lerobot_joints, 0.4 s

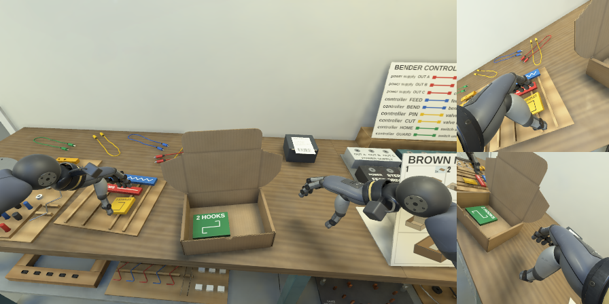R joints 12 53 -5 123 68 -66 9, 480 -237 1007, 9 28 -96, 87 45 21, 80, tips 15 -1 124, 21 94 126, 4 94 125, -12 94 121, -28 94 107. L joints 52 70 -55 105 70 -55 32, 549 320 978, -4 -21 -98, -99 10 2, 87, tips 15 4 125, 21 -98 126, 4 -98 125, -13 -98 121, -28 -98 105. Torso joints 732. Base. Camera 137 -1 1457, 79 -1 -61, -1 -100 0
{"right_j1.pos": 12.2, "right_j2.pos": 53.2, "right_j3.pos": -5.4, "right_j4.pos": 123.3, "right_j5.pos": 68.4, "right_j6.pos": -65.8, "right_j7.pos": 8.6, "right_grip.pos": 84, "right_thumb_x.pos": 14.7, "right_thumb_y.pos": -1.0, "right_thumb_z.pos": 124.1, "right_index_x.pos": 21.2, "right_index_y.pos": 94.5, "right_index_z.pos": 125.7, "right_middle_x.pos": 4.3, "right_middle_y.pos": 94.2, "right_middle_z.pos": 125.1, "right_ring_x.pos": -12.1, "right_ring_y.pos": 94.3, "right_ring_z.pos": 121.4, "right_little_x.pos": -27.8, "right_little_y.pos": 94.5, "right_little_z.pos": 107.3, "left_j1.pos": 51.5, "left_j2.pos": 69.8, "left_j3.pos": -54.6, "left_j4.pos": 105.3, "left_j5.pos": 70.4, "left_j6.pos": -54.9, "left_j7.pos": 32.0, "left_grip.pos": 91, "left_thumb_x.pos": 14.7, "left_thumb_y.pos": 4.5, "left_thumb_z.pos": 124.6, "left_index_x.pos": 21.3, "left_index_y.pos": -97.7, "left_index_z.pos": 125.8, "left_middle_x.pos": 4.2, "left_middle_y.pos": -97.8, "left_middle_z.pos": 125.2, "left_ring_x.pos": -12.7, "left_ring_y.pos": -97.9, "left_ring_z.pos": 121.2, "left_little_x.pos": -27.9, "left_little_y.pos": -98.0, "left_little_z.pos": 105.5, "t1.pos": 731.6, "forward.pos": 0.0, "left.pos": 0.0, "turn_left.pos": 0.0}

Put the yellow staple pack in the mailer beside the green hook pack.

{"right_j1.pos": 12.2, "right_j2.pos": 53.3, "right_j3.pos": -5.3, "right_j4.pos": 123.3, "right_j5.pos": 68.5, "right_j6.pos": -65.8, "right_j7.pos": 8.5, "right_grip.pos": 84, "right_thumb_x.pos": 15.1, "right_thumb_y.pos": -1.3, "right_thumb_z.pos": 124.1, "right_index_x.pos": 21.3, "right_index_y.pos": 94.6, "right_index_z.pos": 125.6, "right_middle_x.pos": 4.3, "right_middle_y.pos": 94.2, "right_middle_z.pos": 125.1, "right_ring_x.pos": -13.0, "right_ring_y.pos": 94.2, "right_ring_z.pos": 121.4, "right_little_x.pos": -27.7, "right_little_y.pos": 95.5, "right_little_z.pos": 107.1, "left_j1.pos": 50.5, "left_j2.pos": 68.6, "left_j3.pos": -55.6, "left_j4.pos": 99.0, "left_j5.pos": 72.2, "left_j6.pos": -51.5, "left_j7.pos": 26.3, "left_grip.pos": 91, "left_thumb_x.pos": 14.7, "left_thumb_y.pos": 4.4, "left_thumb_z.pos": 124.6, "left_index_x.pos": 21.3, "left_index_y.pos": -97.6, "left_index_z.pos": 125.8, "left_middle_x.pos": 4.2, "left_middle_y.pos": -98.5, "left_middle_z.pos": 126.0, "left_ring_x.pos": -12.6, "left_ring_y.pos": -97.9, "left_ring_z.pos": 121.2, "left_little_x.pos": -27.9, "left_little_y.pos": -98.0, "left_little_z.pos": 105.4, "t1.pos": 731.7, "forward.pos": 0.0, "left.pos": 0.0, "turn_left.pos": 0.0}
